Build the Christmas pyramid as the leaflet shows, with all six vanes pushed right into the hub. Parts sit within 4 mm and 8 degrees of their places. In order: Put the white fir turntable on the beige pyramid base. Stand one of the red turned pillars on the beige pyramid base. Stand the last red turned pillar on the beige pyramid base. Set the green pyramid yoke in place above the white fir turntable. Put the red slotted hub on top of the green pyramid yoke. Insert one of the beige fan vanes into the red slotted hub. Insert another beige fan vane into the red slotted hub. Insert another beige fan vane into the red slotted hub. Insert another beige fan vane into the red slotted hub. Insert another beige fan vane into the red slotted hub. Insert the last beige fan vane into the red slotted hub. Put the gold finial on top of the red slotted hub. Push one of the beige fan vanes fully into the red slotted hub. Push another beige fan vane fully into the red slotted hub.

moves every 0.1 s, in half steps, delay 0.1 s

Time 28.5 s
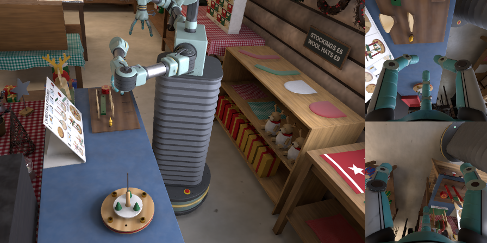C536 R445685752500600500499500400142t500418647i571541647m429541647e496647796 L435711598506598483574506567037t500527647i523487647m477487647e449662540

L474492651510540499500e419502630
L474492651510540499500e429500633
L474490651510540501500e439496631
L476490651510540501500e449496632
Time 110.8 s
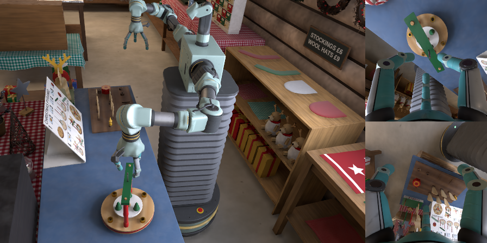C536 R442687692500600500518500402133t500425647i564537647m436537647e485648745 L468702444499600501400499495055t500536647i531482647m470482647e536654465

R420596477500472500500t500506500i491495500m509495500 L552418570
R416602473498470500500t500505500i491494500m509494500 L584436581
R414604473498468502500t500506500i490494500m510494500 L609456590
R416602473498468502500t500507500i490494500m510494500 L619470589
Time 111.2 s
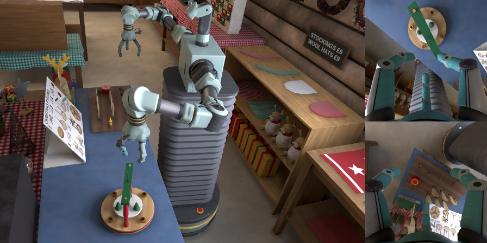C536 R430700689501600500531500405109t500435647i553531647m447531647e477650741 L474690453498600500400498495055t500536647i531482647m470482647e541653465

R426590476498472502500t500508500i490494500m510494500 L608484580
R439574480500476502500t500508500i496498500m504498500 L588494569
R449562483500480502500t500508500i496498500m504498500 L573502559
R449560485500482502500t500508500i497498500m503498500e459514467 L568508555
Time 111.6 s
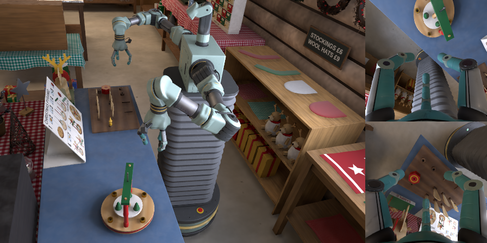C536 R418715685501600500545499411087t500444647i543524647m457524647e467654735 L490687465497600500400497495055t500536647i531482647m470482647e553662465

R441572482498478502500t500504500i499500500m501500500 L573520563e566512513
R428584478498474502500t500508499i485492497m515492497 L576530568e571514519
R422596476500470502500t500503500i499499500m501499500 L565530562e565510517
R424600476500472502500t500510499i489494498m511494498 L549520548
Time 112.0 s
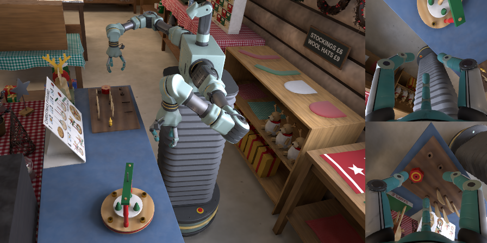C536 R409726682501600500555499417075t500452647i539523646m461522646e460657729 L501690474498600500400498495055t500536647i531482647m470482647e564665467

R437600480500476502500t500500501i506503501m494503501 L528510526
R451592484500482502500t500499500
R470574490
R485552496
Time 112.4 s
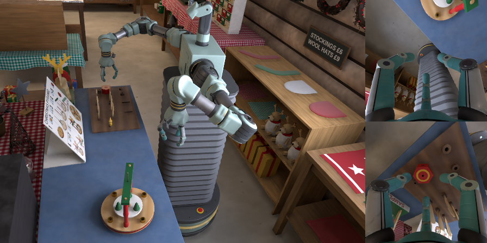C536 R398742679501600500566499425069t500456647i536521646m464521646e451664720 L507693480498600500400498495055t500536647i531482647m470482647e570666469

R496528499
L505496503
hold
R502500502
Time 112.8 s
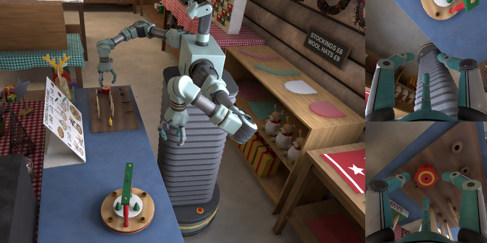C536 R396749678500600500568500427074t500455646i539523647m461523647e450668718 L507693480499600501400499495055t500536647i531482647m470482647e570666469

hold
hold
hold
hold
hold
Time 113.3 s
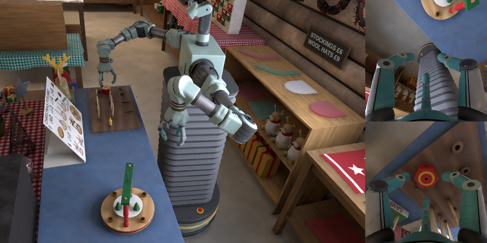C536 R396749678500600500568500427075t500455646i539523647m461523647e450668718 L507693480499600501400499495055t500536647i531482647m470482647e570666469

hold
R501498504
hold
hold
R503498504
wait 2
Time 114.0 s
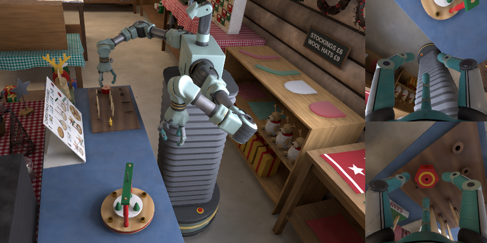C536 R395749678500600500568500427075t500455646i539523647m461523647e450668718 L507693480499600501400499495055t500536647i531482647m470482647e570666469

R502500502
R502514500500498500500
R504532497
R504546497
R504552497
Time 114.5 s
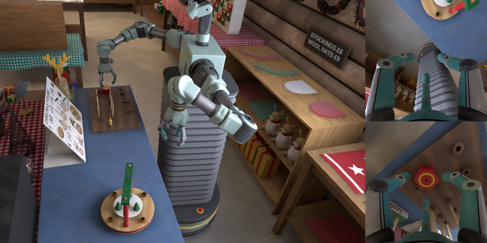C536 R396751678500600500568500427075t500455646i539523647m461523647e450669718 L507693480499600501400499495055t500536647i531482647m470482647e570666469

R502546500
R502536500
hold
R502510502
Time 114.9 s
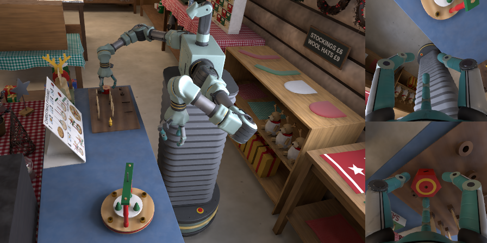C536 R396758678500600500569500427075t500455646i539523647m461523647e449673716 L507693480499600501400499495055t500536647i531482647m470482647e570666469

R502502502
hold
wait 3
Rt500505500i496498500m504498500
hold
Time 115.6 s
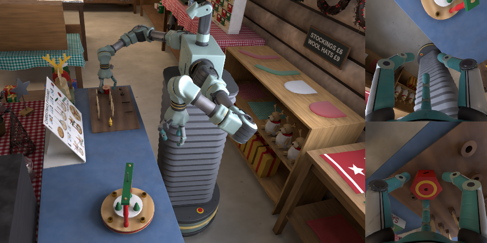C536 R396760678500600500569500427075t500455646i539523647m461523647e449674716 L507693480499600501400499495055t500536647i531482647m470482647e570666469

Rt500505500i496498500m504498500
Rt500505500i496497500m504497500
Rt500505500i496497500m504497500
Rt500505500i496497500m504497500
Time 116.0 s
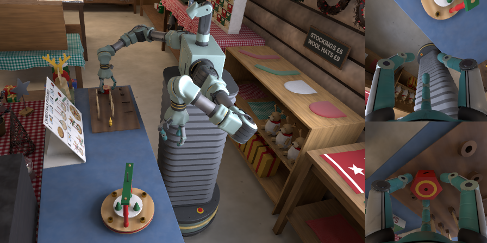C536 R396760678500600500569500427064t500460646i535520647m465520647e449674716 L507693480499600501400499495055t500536647i531482647m470482647e570666469

Rt500505500i495498500m505498500
Rt500505500i495498500m505498500
Rt500499500i499500500m501500500
Rt500506498i492495497m508495497
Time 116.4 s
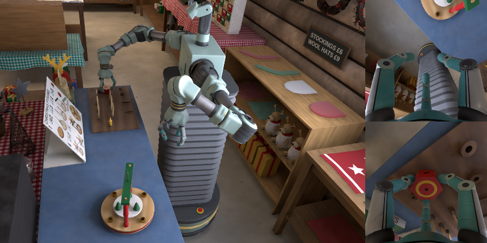C536 R396760678500600500569500427055t500466647i531518647m469518647e449674716 L507693480499600501400499495055t500536647i531482647m470482647e570666469

Rt500512496i484491494m516490494
Rt500518494i478488491m522487491
Ri479488492
Ri480488492
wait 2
R502488502
R502478502
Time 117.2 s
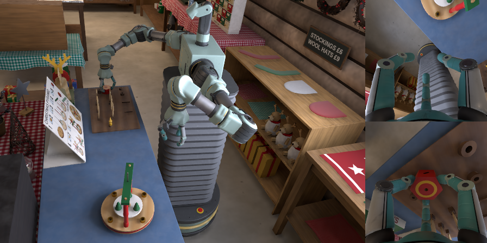C536 R396760678500600500569500427052t500467646i530517646m470517646e449674716 L507693480499600501400499495055t500536647i531482647m470482647e570666469

R502466502
R502456500
R502436500
R502412500
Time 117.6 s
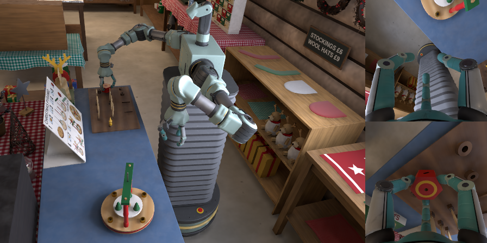C536 R396756678500600500568500427052t500467646i530517646m470517646e449672717 L507693480499600501400499495055t500536647i531482647m470482647e570666469

R502390502
R502376502
R502378502
R502390502
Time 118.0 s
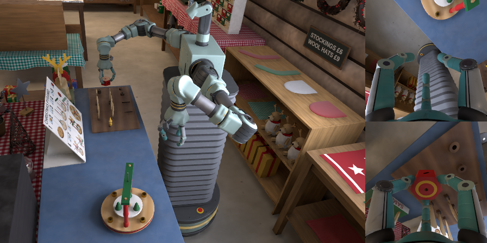C536 R396742678500600500568500427052t500467646i530517646m470517646e450664719 L507693480499600501400499495055t500536647i531482647m470482647e570666469

R502414502
R502440502
R502464502
hold
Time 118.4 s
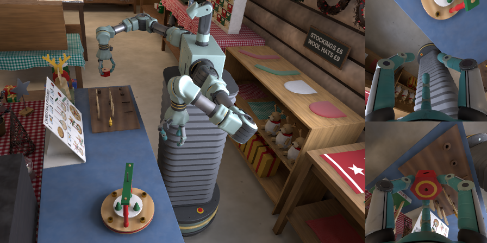C536 R396727678500600500569500427052t500467646i530517646m470517646e451657720 L507693480499600501400499495055t500536647i531482647m470482647e570666469

hold
hold
hold
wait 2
B500503502
